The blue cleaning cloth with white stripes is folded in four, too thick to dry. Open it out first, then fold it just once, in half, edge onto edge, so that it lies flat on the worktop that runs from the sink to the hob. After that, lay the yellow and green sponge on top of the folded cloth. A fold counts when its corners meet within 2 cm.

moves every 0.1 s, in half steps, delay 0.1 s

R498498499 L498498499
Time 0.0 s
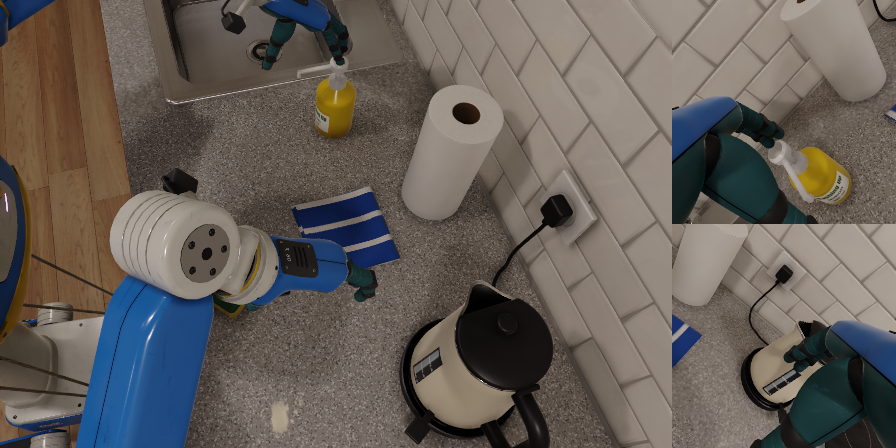C562 R501639303500600500598500520096t515488623i521606624m504606625e454632229 L497658409500600500402500480096t515512623i521394624m504394625e415641457

B495498500
B484493500
B474488500
B472487500
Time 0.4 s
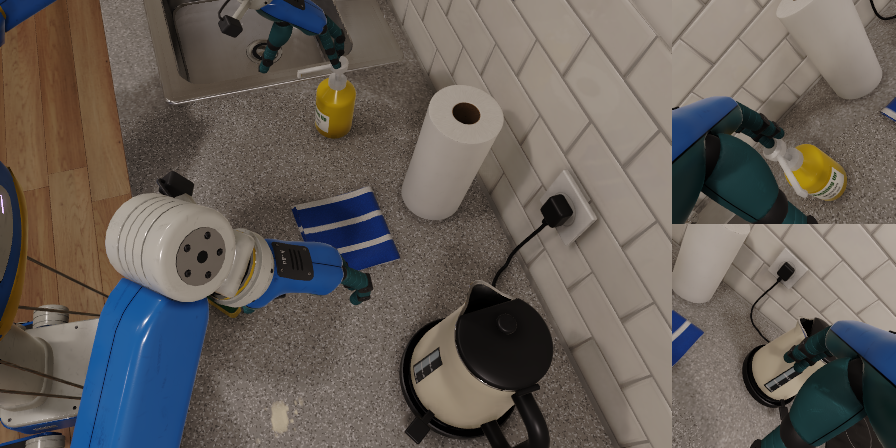C562 R499640302499600499598501520096t515488623i521606624m504606625e451632227 L495660408499600499402499480096t515512623i521394624m504394625e412641455

R487492486 B479491500
hold
hold
hold
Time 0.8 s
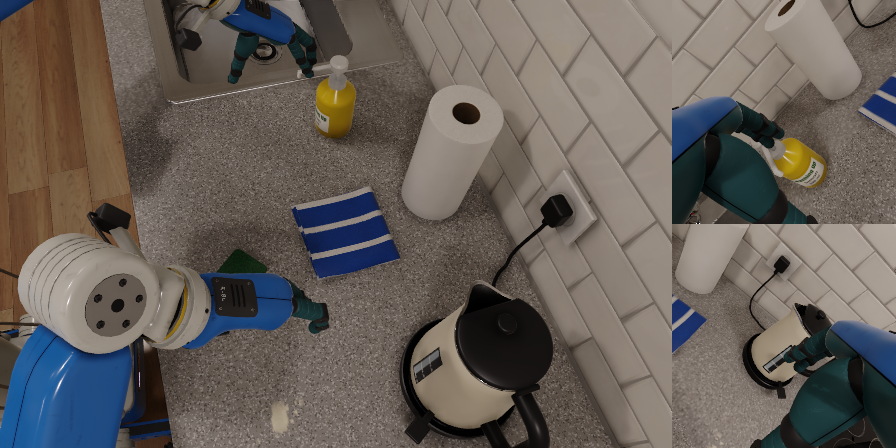C562 R490639294500600501598500520096t515488623i521606624m504606625e444632221 L487658400500600501402500480096t515512623i521394624m504394625e405641449

hold
hold
hold
L493492494
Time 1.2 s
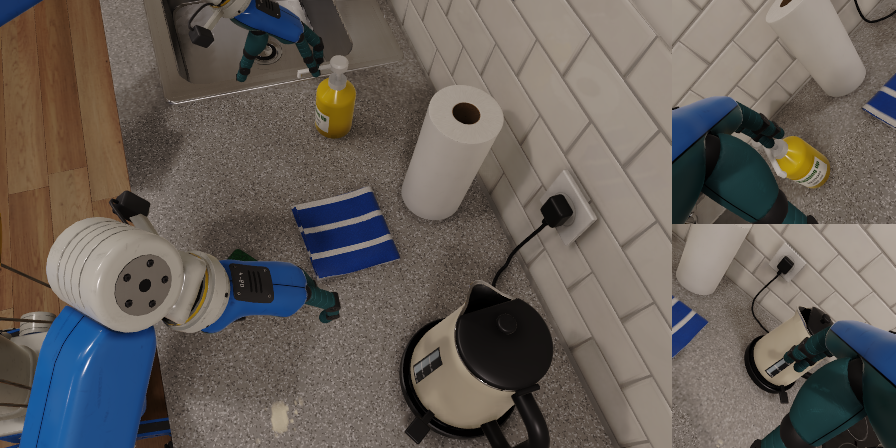C562 R491639296500600500598500520096t515488623i521606624m504606625e444632222 L487658402500600500402500480096t515512623i521394624m504394625e405641450

hold
hold
hold
hold
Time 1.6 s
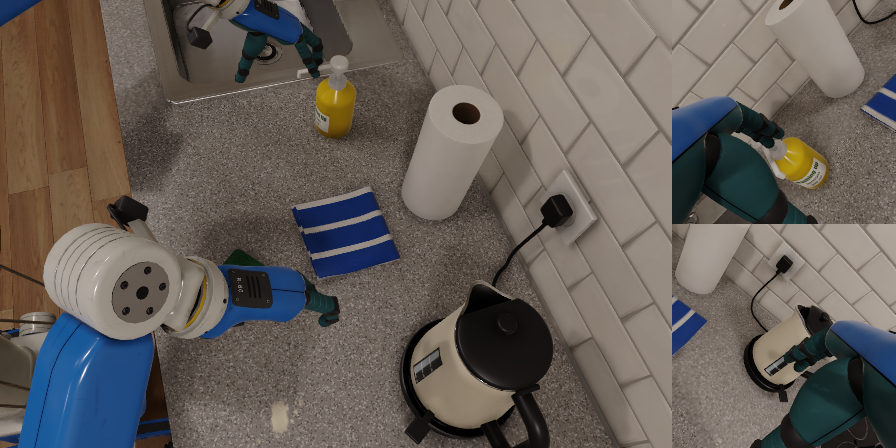C562 R492640296500600500598500520096t515488623i521606624m504606625e444632222 L488659402500600500402500480096t515512623i521394624m504394625e405641450

R498498501t500510501i500490501m500489500 L493500488500504500500t500490501i500510501m500511500
R504504501t500512501i500488501m500488500 L491506473501508498500t500489501i500512501m500512500
R512512503499498502500t500514501i500487500m500488500 L489516449501516498500t500493501i500506500m500511500
R517518505499496502500t500512500i500489500m500488500 L485522430499522498500t500495500i500504500
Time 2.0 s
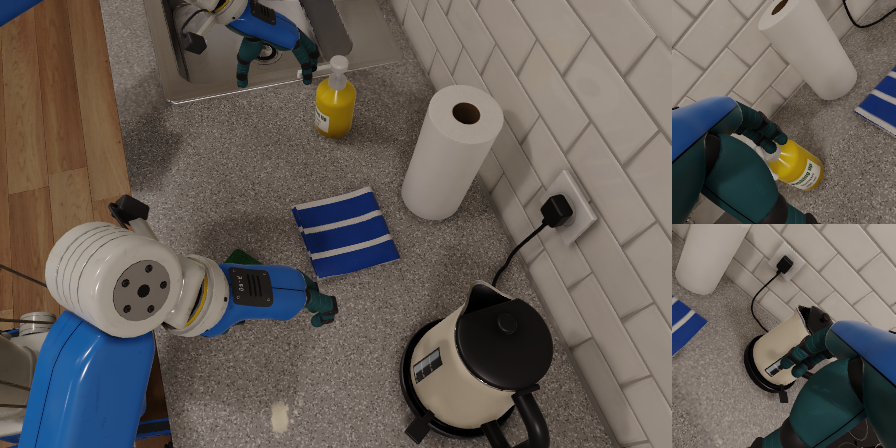C562 R492640296500600500598500520082t515498624i521595625m504596625e444632222 L486659399500600500401500483083t515502624i521405625m504404625e405641449

R523522506499496502500t500512500i500488500m500488500 L483530407499528498500t500496500m500501500
R525526507499496502500t500512500i500488500m500488500 L479534393499532496500t500487501i500509501m500503500
R527528507499496502500t500511500i500488500m500488500 L476538380499536496500t500496500i500503500m500502500
R531530508499494502500t500510500i500493500m500489500 L474540371497540495500t500502500i500499500m500501500
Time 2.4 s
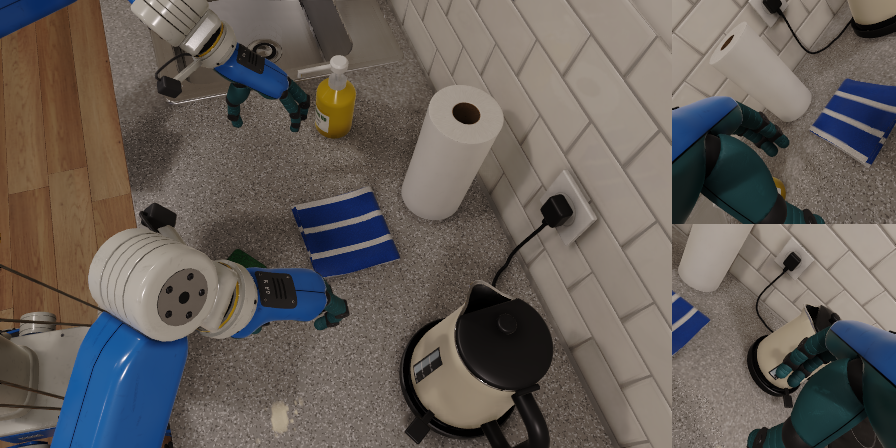C562 R497645297498600499597502523053t515513625i521580625m504581625e445635223 L483666380502600500400502504070t515494625i521411626m504408625e410646446

R531530508499494502500t500508500i500495500m500495500 L473540369497540495500
R531532508499494502500t500502500i500496500m500496500 L474540373499540496500
R529530508499496502500t500499500i500499500m500499500 L472540377499538496500e543526445
R527528509499496502500t500505499i500496499m500496499 L477538384497536495500
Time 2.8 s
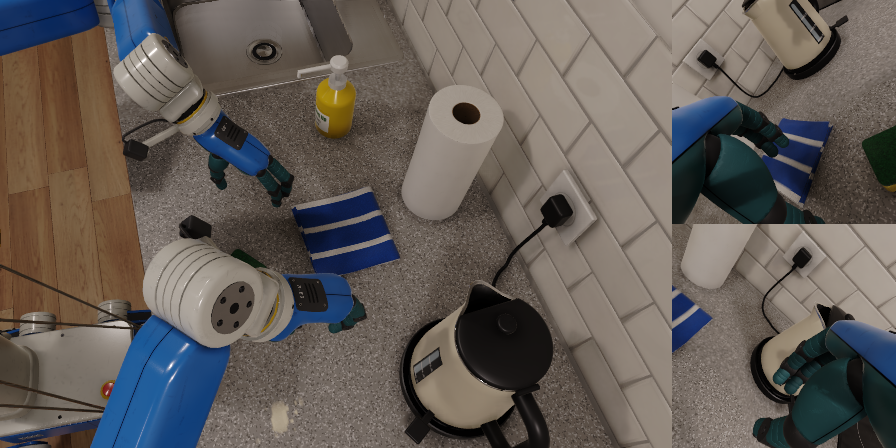C562 R504653299496600499596505527038t515520625i521572625m504572625e448639226 L478676351505600498406506534075t515498625i521408626m504408625e421654434

R523524508499496502500t500501500i500499500m500499500 L479532399497530495500
R519518507t500506499i500496499m500498499 L481526416499526496500
R513512506500498500500t500499500i500501500m500501500 L487518441499518498500
R507506504500498500500 L489510462499512498500
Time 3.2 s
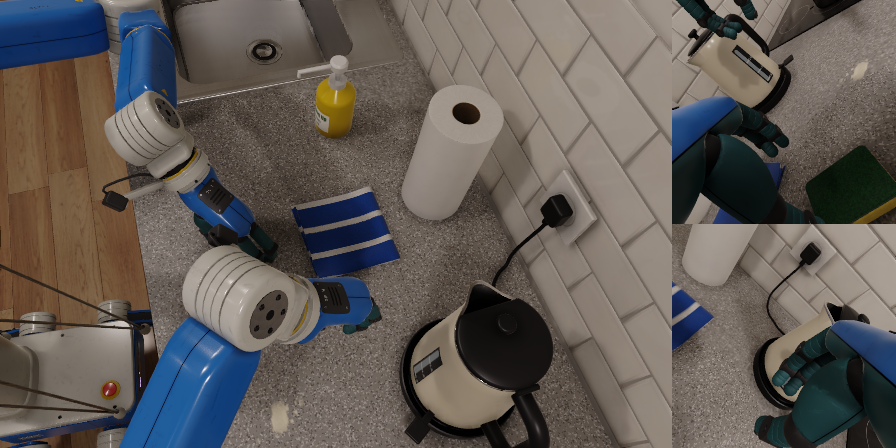C562 R509658300494600498595506529031t515524624i521569625m504571625e449641228 L474682333507600496414508550075t515498625i521408626m504408625e426658425

R501502504i500502501 L492504481498506499500
hold
hold
R498496501
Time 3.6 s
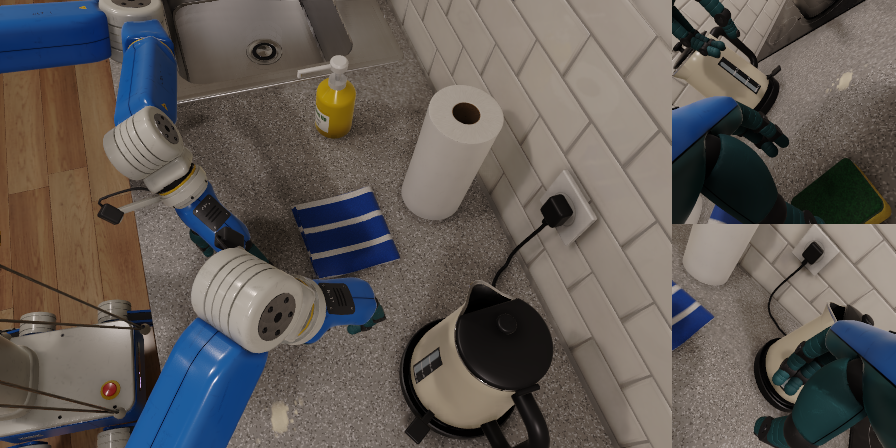C562 R509658300494600498595506530035t515522624i521572626m504572625e449641228 L474683330507600495415509553075t515498625i521408626m504408625e427659423

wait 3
R495494503 L497494503
R495492503
hold
hold
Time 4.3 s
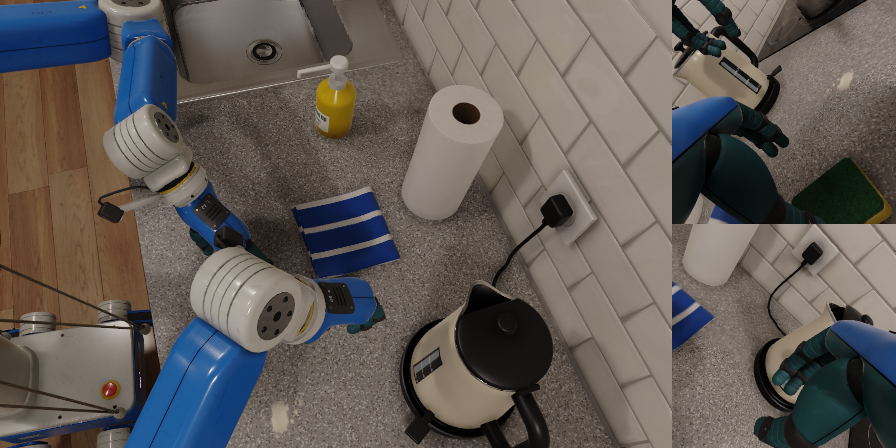C562 R509658301494600498595506530035t515522624i521572626m504572625e449641228 L474683330507600495415509553075t515498625i521408626m504408625e427659423

hold
L496518501
L494540500501502498500
L494560500
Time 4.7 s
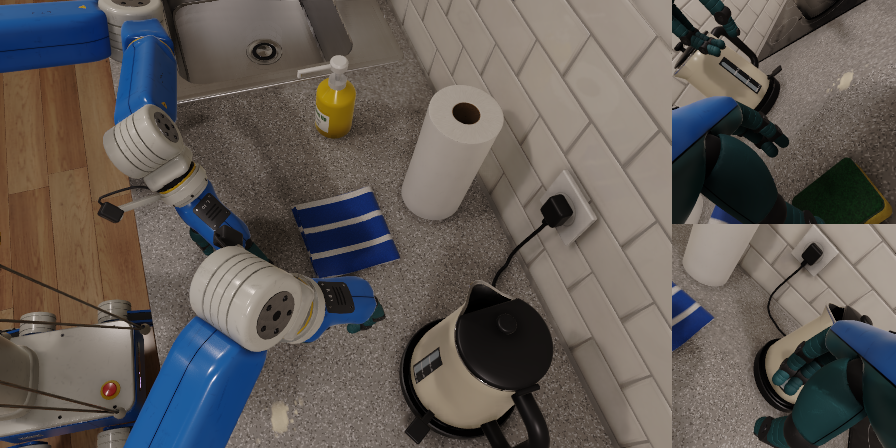C562 R509658300494600498595506530035t515522624i521572626m504572625e449641228 L473685330507600495415509553075t515498625i521408626m504408625e426661424

L496566499
L496562499
L496552501
L498538501
